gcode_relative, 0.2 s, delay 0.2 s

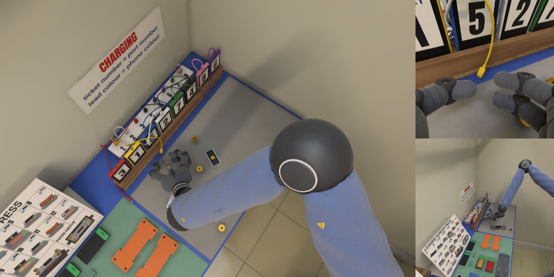R 517 -928 880, 22 -79 -57, -96 -27 1, 20, tips 0 -22 159, 15 21 160, -15 21 160. Base. Camera 427 -610 1880, -8 -35 -94, -98 19 1

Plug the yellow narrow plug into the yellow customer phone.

G91 G1 X0.1 Y-0.4 Z-0.2 A0.0 B0.0 C0.0 S20.6
